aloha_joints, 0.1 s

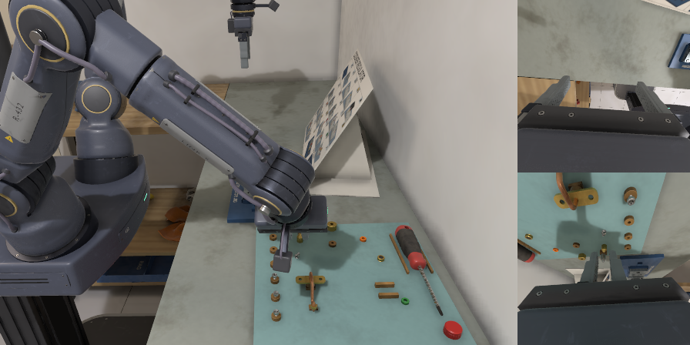R joints 2 39 -15 89 33 54 61, 537 -188 918, 13 58 -81, -99 11 -8, 18. L joints 12 11 -6 80 -18 83 -16, 424 415 1102, 0 0 -100, 0 -100 0, 110. Torso joints 505. Base. Camera 498 -761 1350, -4 88 -47, 100 2 -4
[0.211, 0.195, -0.096, 1.393, -0.316, 1.453, -0.283, 1.00, 0.032, 0.672, -0.258, 1.557, 0.572, 0.940, 1.056, 0.16, 0.505, 0.000, 0.000, 0.000]

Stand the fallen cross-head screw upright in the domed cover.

[0.211, 0.195, -0.096, 1.392, -0.316, 1.453, -0.283, 1.00, 0.050, 0.688, -0.266, 1.583, 0.643, 0.905, 1.142, 0.16, 0.505, 0.000, 0.000, 0.000]
